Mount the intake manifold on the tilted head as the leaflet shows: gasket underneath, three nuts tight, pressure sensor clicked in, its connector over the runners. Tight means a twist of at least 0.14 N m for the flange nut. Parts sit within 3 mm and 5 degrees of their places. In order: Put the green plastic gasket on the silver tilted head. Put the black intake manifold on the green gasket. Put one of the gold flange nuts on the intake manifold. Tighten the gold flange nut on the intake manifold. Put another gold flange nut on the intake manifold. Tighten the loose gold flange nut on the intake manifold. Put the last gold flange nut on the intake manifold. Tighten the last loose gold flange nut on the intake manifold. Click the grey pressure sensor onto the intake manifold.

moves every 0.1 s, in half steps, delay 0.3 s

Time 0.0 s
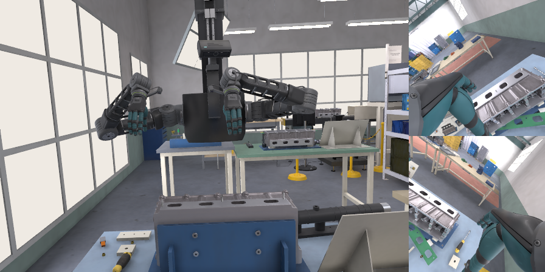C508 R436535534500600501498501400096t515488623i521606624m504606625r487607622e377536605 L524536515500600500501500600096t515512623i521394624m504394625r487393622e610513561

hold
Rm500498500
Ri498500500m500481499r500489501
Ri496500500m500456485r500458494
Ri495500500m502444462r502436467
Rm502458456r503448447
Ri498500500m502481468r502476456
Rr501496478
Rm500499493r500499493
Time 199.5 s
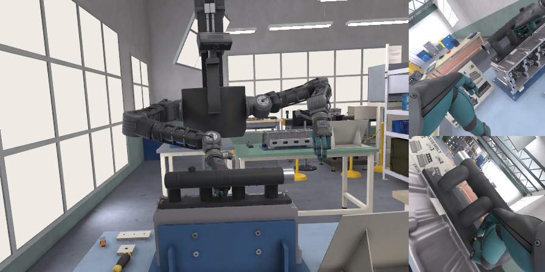C508 R510589479485594470535476409004t517533607i518561608m506543574r490541567e426528549 L612566526500600500518500598080t515501624i523405625m506405626r490460566e654498630

R498500499510500504500t500504500i500495500
Ri500495500
Ri500500499
Rt500501500
Rt500501500
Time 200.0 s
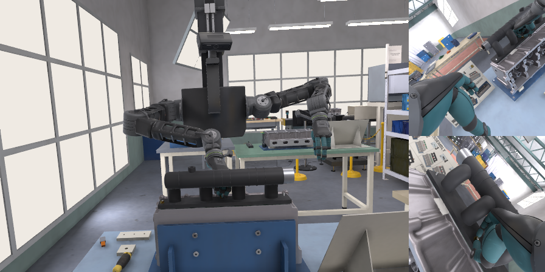C508 R510590480484596478536486408000t517536607i518560609m506543574r490540566e427527549 L612566526500600500518500598080t515501624i523405625m506405626r490460566e654498630

Rt500502500
Rt501503497i501494497m500500499r500501499
Rt502510493i503488493m501500497r500500497
Rt503516488i504483489
Ri503483490m500500497r500500497
Rt502517489m500500497r500500497
R499500497502502501500m500500497
Rm500500497r500500497
R499500497502504501500m500500497r500501497
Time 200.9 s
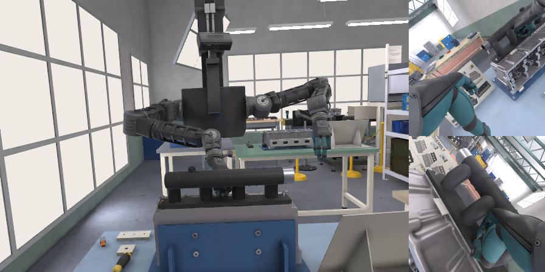C508 R510590480483596478536485408000t518537606i518559607m507543571r490540563e427527549 L612566526500600500518500598080t515501624i523405625m506405626r490460566e654498630

R499500497501514503500
R501500498500526504500m500500497r500501498
R500500500498534506500
R500500500499536509500t503517488m500501497r500501498e550498489
R498500499499536509500t503515490i502486492
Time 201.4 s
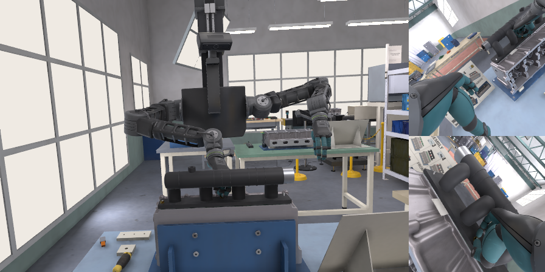C508 R510590480482596480532486406000t517537606i519558607m506543567r490541558e428527548 L612566526500600500518500598080t515501624i523405625m506405626r490460566e654498630

R498500499499536509500t503513491i502488493r500501499
R498502499501528506500m500501499r500502499
R498502499502516504500t502512492
Rt501505497i500495497r499500500
Rt500499500i499500500m500499501r500499501
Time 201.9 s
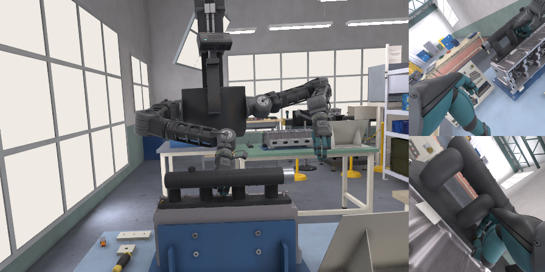C508 R510590480469594485502485401000t517538606i521558608m506544563r490542556e441528546 L612566526500600500518500598080t515501624i523405625m506405626r490460566e654498630

Rt500497500i500503500
Rt500496500i500503500
Ri500502500
hold
R499498497497500501500
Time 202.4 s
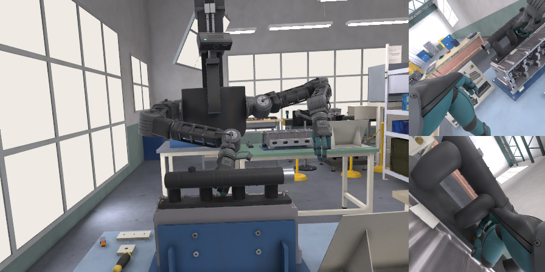C508 R510590481467593487496485401000t517537606i521559608m506544563r490542556e444528545 L612566526500600500518500598080t515501624i523405625m506405626r490460566e654498630

R499494497489498498500
R499494497489482495500m500500499
R498498499492460490500t500499500i499500500m500500503r500499503e435488509
R490500496498448489500m500500505r500498504
R483500496502446489500i498500500m500499507r500498506
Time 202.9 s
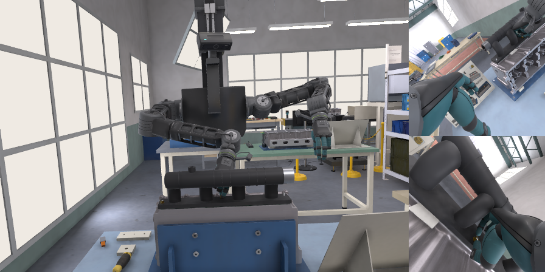C508 R510589480467593484496481402003t517534606i521561608m506544563r490542556e443528545 L612566526500600500518500598080t515501624i523405625m506405626r490460566e654498630

R486500496503462492500m500500506r500499506
Rr500501505
Rr500500503
Rr500501503
hold
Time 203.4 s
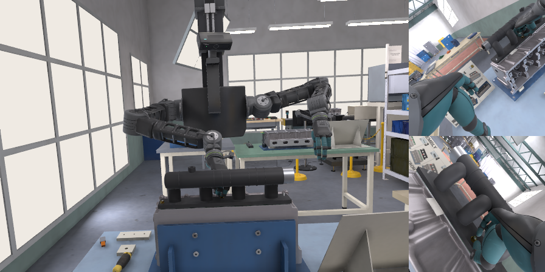C508 R509589480483594472532478408004t517534606i519561607m506543570r490540562e426526549 L612566526500600500518500598080t515501624i523405625m506405626r490460566e654498630

hold
R501500498499498497500
R507500500498494496500
R507502500504494498500
R506504502511496502500r500500499
R504504500514500504500m500500501
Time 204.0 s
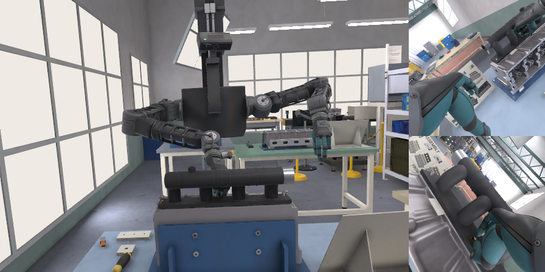C508 R510589479485594471534477409004t517534606i519561607m506544572r490540565e425527549 L612566526500600500518500598080t515501624i523405625m506405626r490460566e654498630

R500504500513500506500t501504501i500496501m500500503r500500501e513486494
Rr500500501
Ri500495500
Rt500502500i500500499
Rt500497500i500498499
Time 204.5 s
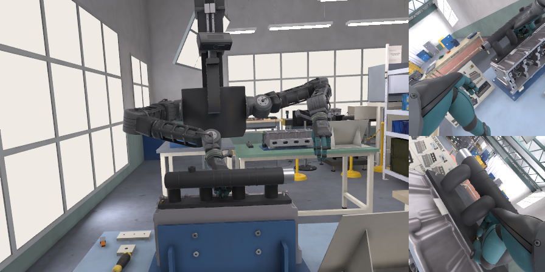C508 R510590480483596478536485408002t517535606i518560608m506543573r490540565e427525548 L611566526500600500518500598080t515501624i523405625m506405626r490460566e654498630

Rt501504496i502492495m500500498r500500499
Rt502511492i503485491m500500497r500500497
Rt502517489i504481488m500500497
R499500497504500500500t502516490m500500497r500500497
Rm500500497r500500497
R499500497502502501500m500500497
Rt502517489m500500497r500501497
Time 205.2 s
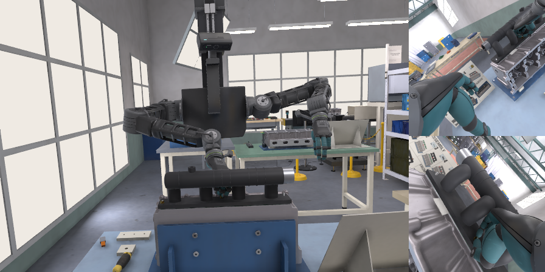C508 R510590480483596477536485408000t518537605i519558608m506544572r490540563e427525548 L612566526500600500518500598080t515501624i523405625m506405626r490460566e654498630

R498500499503506502500m500500497
R498500499502516504500
R498500499500528504500m500500497r500501498
R499500502498534506500
R499500502500536507500t503514491i503486491m500500497r500501498
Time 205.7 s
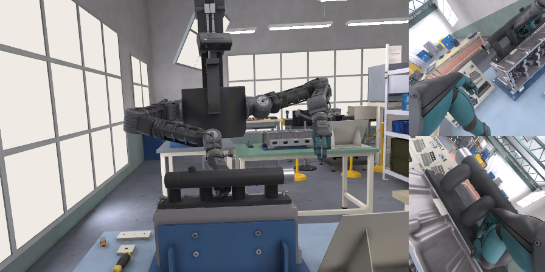C508 R511590480482596479534486407000t517537606i518558608m507544567r490541558e428525548 L612566526500600500518500598080t515501624i523405625m506405626r490460566e654498630

R497500501502538508500t503512492i503487492m500501498r500501499
R497500501502536508500t503513491i503485491e552498493
R496502500503524507500t503512492i503485491
R496502500502512504500t502509495i502488493
R496502500503506502500t500503499i500495498
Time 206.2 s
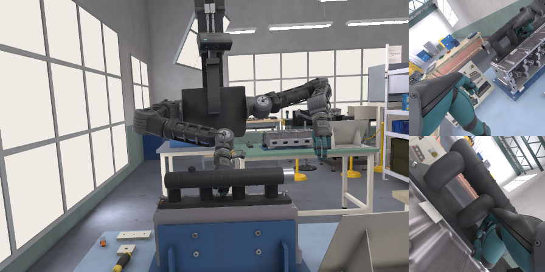C508 R511590480472595484507486401000t517537606i518558608m506544563r490542556e439526546 L612566526500600500518500598080t515501624i523405625m506405626r490460566e654498630

Rt500499500i500501500
Rt499496501i499503500
Ri500503500
Rt500497500
R499500497501500498500
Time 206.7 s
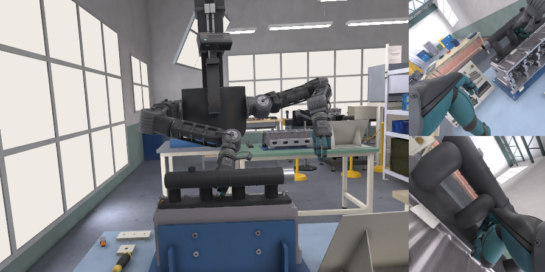C508 R510590481466593487496485401000t517538605i518559609m507545563r490543556e444526545 L612566526500600500518500598080t515501624i523405625m506405626r490460566e654498630

R499496497494500498500
R499494497489494498500m500499500
R501496498490476494500m500499501r500500501
R498498499493458488500m500499503r500499503
R488500497498448489500i500500499m500500504r500499504e414488516
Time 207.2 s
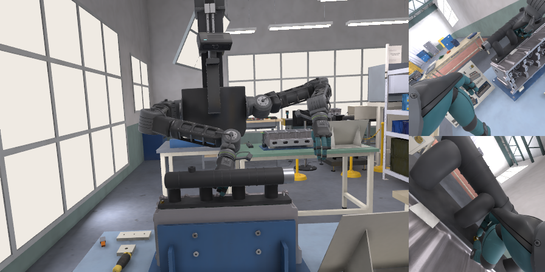C508 R510590480467593486495483402004t517534605i518562609m507545563r490543556e444526545 L612566526500600500518500598080t515501624i523405625m506405626r490460566e654498630

R484500495501448491500t500499501m500500506r500499505e416486520
R487500494502466494500m500500506r500499506
hold
Rr500500504
R493500496
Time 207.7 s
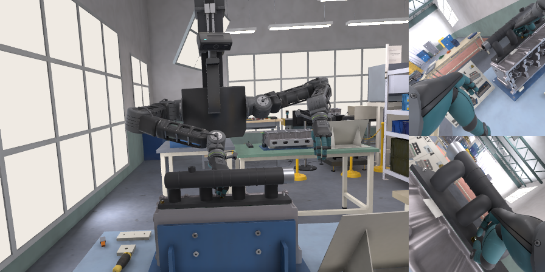C508 R509589480481594472528478407004t517534605i518561608m507544567r490541559e428524548 L612566526500600500518500598080t515501624i523405625m506405626r490460566e654498630

hold
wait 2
R498500496501498498500
R501500498499496497500
R504500500499494497500
R506502502499492497500
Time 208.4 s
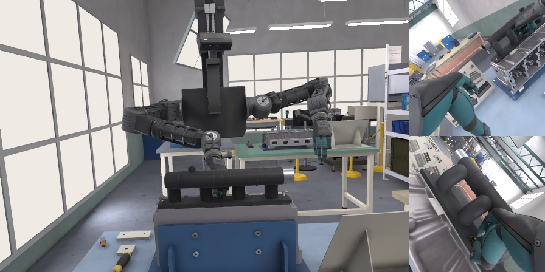C508 R509589480484594471533477408005t517533606i518562608m507544571r490540564e426524549 L612566526500600500518500598080t515501624i523405625m506405626r490460566e654498630

R506502502r500500499
Rm500500501r500499500
Rm500500502
Rr500500501
Rm500500502r500500501
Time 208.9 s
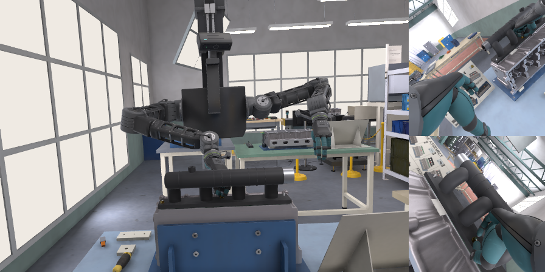C508 R510589479487594470537476410005t517533606i518562608m507544571r490541565e425524549 L612566526500600500518500598080t515501624i523405625m506405626r490460566e654498630

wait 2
R500500500504500500500
R500502500508500503500
R501502498510500504500
R501502498511500505500t500504500i500495500
R500500500
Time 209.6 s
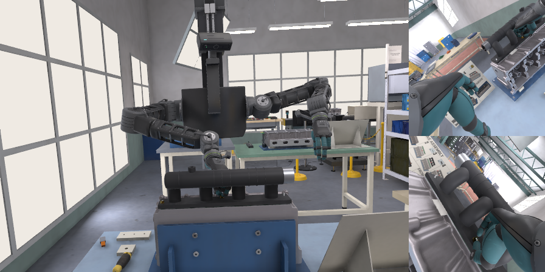C508 R510590480487595472537478410005t517533606i518562608m507543574r490540566e425524549 L612566526500600500518500598080t515501624i523405625m506405626r490460566e654498630

Ri501495500
Ri500500499
Rt500501500
Rt501503497i501493496m500500499r500501499
Rt502510493i503486492m500500497r500500497
Rt503516489i504481489
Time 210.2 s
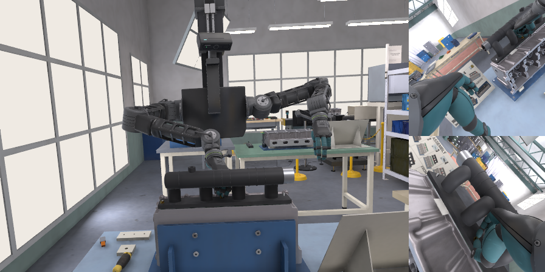C508 R511590480485596477538484409000t517537606i518559608m507543574r490540565e427524548 L612566526500600500518500598080t515501624i523405625m506405626r490460566e654498630

Ri504482489m500500497r500500497
Ri504482489m500500497r500500497
R498502499502502501500m500500497
Rm500500497r500501497
R498502499502504501500t502516490i503484490m500500497
R499502502501514503500t503517488i504482488m500500497r500501497
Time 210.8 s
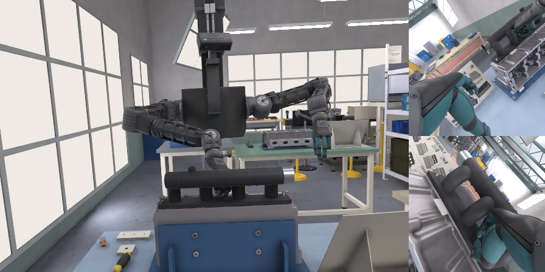C508 R511590480485596477538484409000t517536606i518558608m507543570r490540561e427523548 L612566526500600500518500598080t515501624i523405625m506405626r490460566e654498630

R499502502500526504500m500500497r500501498
R499502502498532506500m500500497e543498489
R499502502498532506500t503518488m500501498r500501499
R499502502498532506500
R498502503500532507500
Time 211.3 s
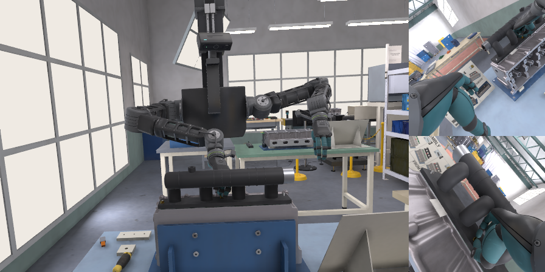C508 R510590480480596479528484405000t517536606i519557608m507544565r490541557e430524547 L612566526500600500518500598080t515501624i523405625m506405626r490460566e654498630

R499502502502534508500
R496502502502532508500
R496502502503522507500
R496502502503512502500t503513492i503486492r500501500
Rt501504498i501495498
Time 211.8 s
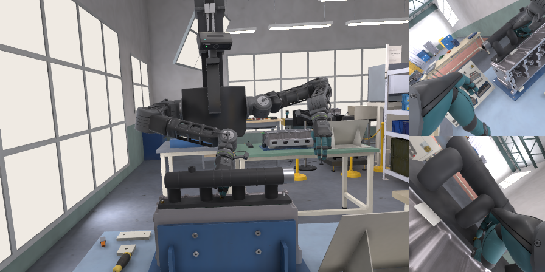C508 R510590480469594484501484401000t516537606i519557608m507544563r490542556e442525545 L612566526500600500518500598080t515501624i523405625m506405626r490460566e654498630

R494504501504502500500t500499500i501501500r500499500
Rt499496500i500503500r500499500
R497504501t499495501
Rt499496500i499502500
Ri500501500
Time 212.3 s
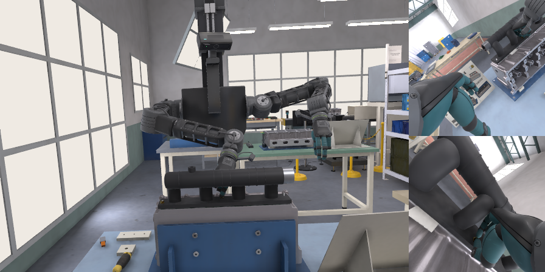C508 R510589480465593487491483402000t517537606i519558608m507544563r490543556e447525545 L612566526500600500518500598080t515501624i523405625m506405626r490460566e654498630

R501496498496498500500
R501494498491494499500
R499494497490472494500t501500501m500499502r500500502e456484503
R497498498494448487500m500499504r500499504
R490498496500438486500m500500506r500499505
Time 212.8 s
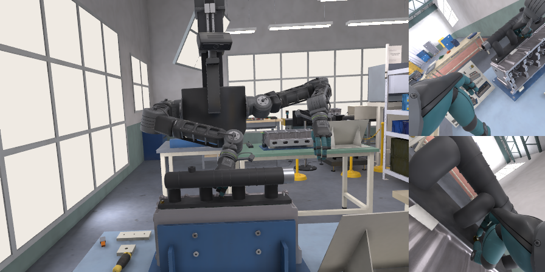C508 R510590481465593487491483402005t516533606i518561608m507544563r490542556e446526545 L612566526500600500518500598080t515501624i523405625m506405626r490460566e654498630

R489498498500444488500t501500500m500500506r500499506
R495496497500466493500m500500505r500500503e452490512
R497498498r500500503
R499498497501498498500r500500503
Rr500500504
